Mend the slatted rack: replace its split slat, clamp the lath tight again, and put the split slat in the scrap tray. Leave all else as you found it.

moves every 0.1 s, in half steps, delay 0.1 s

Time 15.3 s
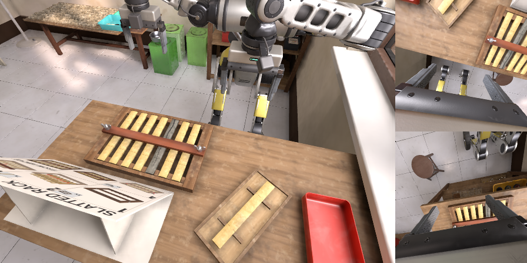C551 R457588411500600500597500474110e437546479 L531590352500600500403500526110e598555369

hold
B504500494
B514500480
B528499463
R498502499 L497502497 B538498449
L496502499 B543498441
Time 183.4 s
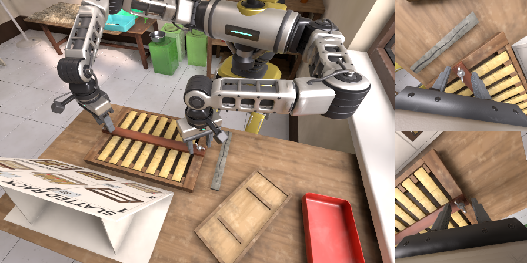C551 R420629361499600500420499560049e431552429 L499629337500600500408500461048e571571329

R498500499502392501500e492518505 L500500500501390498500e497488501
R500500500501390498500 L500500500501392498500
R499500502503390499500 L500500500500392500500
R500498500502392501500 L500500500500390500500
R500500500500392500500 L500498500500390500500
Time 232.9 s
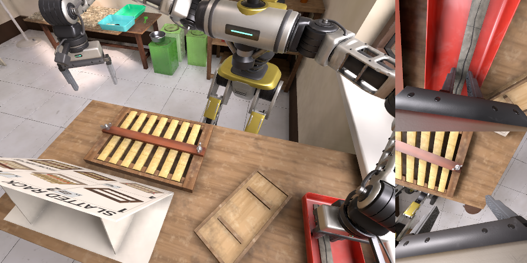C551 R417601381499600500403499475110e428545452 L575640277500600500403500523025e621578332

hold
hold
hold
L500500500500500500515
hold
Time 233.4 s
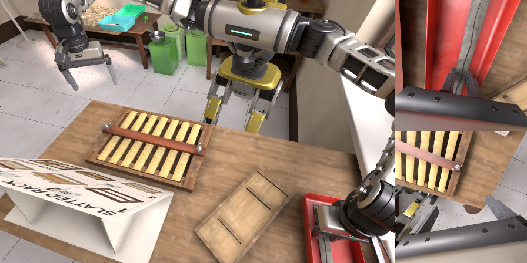C551 R417601381499600501403499475110e428545452 L575640277500600500403500523025e621578332

hold
hold
L500494500
L502482501
L500468500
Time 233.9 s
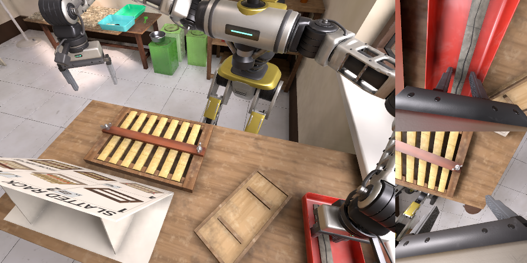C551 R417601381499600501403499475110e428545452 L575640277500600500403500523040e621578332

L499456502
L499448502
L500446500
L500458500
hold
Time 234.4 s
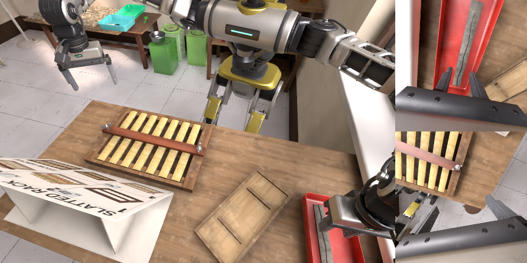C551 R417601381499600501403499475110e428545452 L575628277500600500403500523040e621574332

L500498500
hold
hold
hold
L498488506500500500540
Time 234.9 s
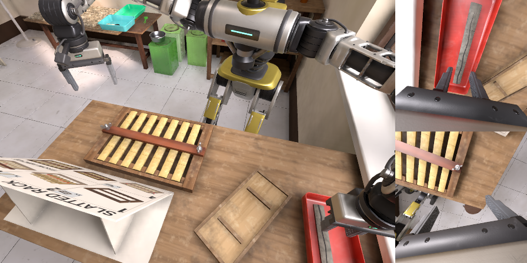C551 R417601381499600501403499475110e428545452 L575625277500600500403500523040e621573332

L494474511500500500540
L488460521500500500540
L482454532500500500531
L478452543
L472452554
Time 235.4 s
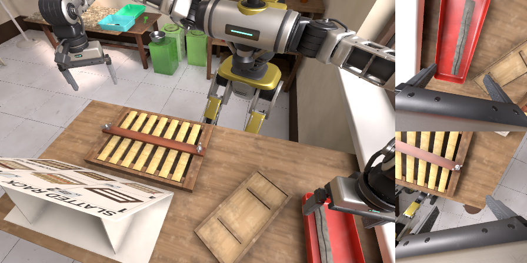C551 R417601381499600501403499475110e428545452 L573617282500600500403500523110e623571333

L470456564
L470460570
L467464573
L463470574e499482502
L463476572
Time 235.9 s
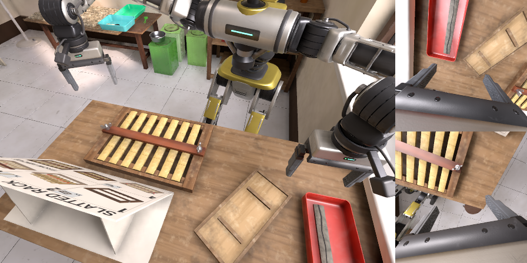C551 R417601381499600501403499475110e428545452 L564606299500600499403500523110e625568335

L466480571
L469484563
L474486554
L481488542
L485492531
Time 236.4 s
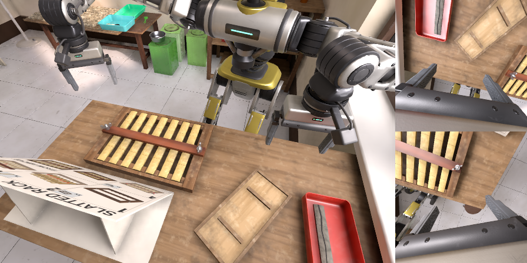C551 R417601381499600501403499475110e428545452 L555600319500600500403500523110e623564334

L492496516
hold
L500500500
hold
hold
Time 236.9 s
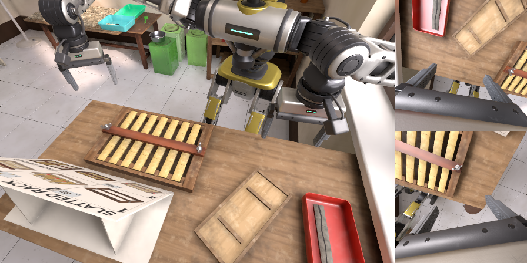C551 R417601381499600501403499475110e428545452 L554599322500600500403500523110e622563334

hold
hold
hold
L498500499
hold
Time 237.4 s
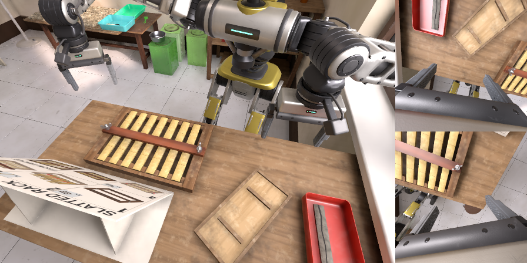C551 R417601381499600501403499475110e428545452 L554599322500600500403500523110e622563334

hold
hold
hold
hold
hold
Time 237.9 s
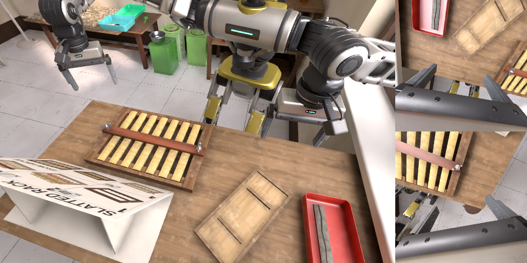C551 R417601381499600501403499475110e428545452 L553599322500600500403500523110e622563334

hold
hold
hold
hold
hold
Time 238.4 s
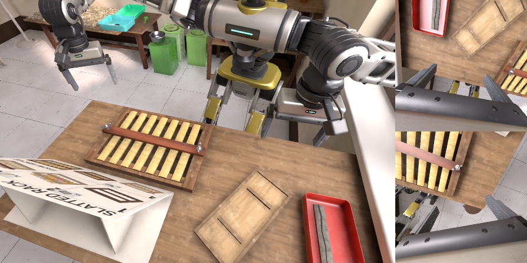C551 R417601381499600501403499475110e428545452 L553599322500600500403500523110e622563334

hold
hold
hold
hold
hold
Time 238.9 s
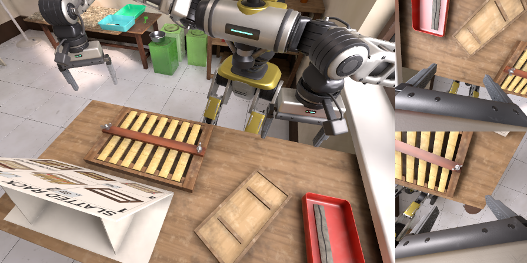C551 R417601381499600501403499475110e428545452 L553599322500600500403500523110e622563334

done
